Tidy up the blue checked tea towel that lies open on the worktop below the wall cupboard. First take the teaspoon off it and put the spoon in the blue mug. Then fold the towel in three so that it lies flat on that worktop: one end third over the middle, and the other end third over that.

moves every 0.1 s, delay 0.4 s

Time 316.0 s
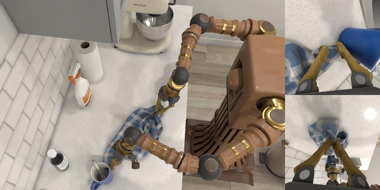C559 R521764380462588471562500422003e574709464 L472778322461588474446455429025e566731306

L501520495
L500520495
hold
hold
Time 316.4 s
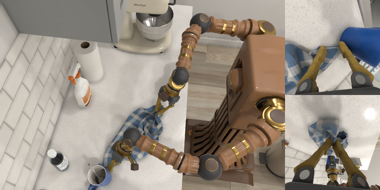C559 R521764380462588471562500422003e574709464 L471777321461589476445456429037e566730306

hold
hold
L501520496499499498500
hold
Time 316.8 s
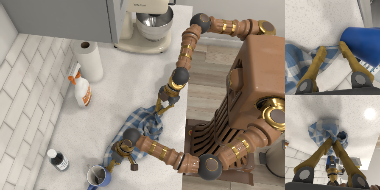C559 R521764380462588471562500422003e574709464 L471777321461589476445456429039e566730306

hold
hold
hold
hold
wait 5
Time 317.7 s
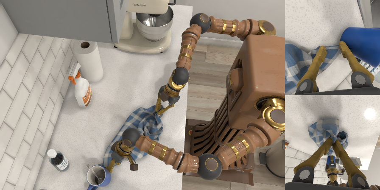C559 R521764380462588471562500422003e574709464 L471777321462589476445457429039e566730306

hold
hold
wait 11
L501520496500500498509
L501521496502500496512
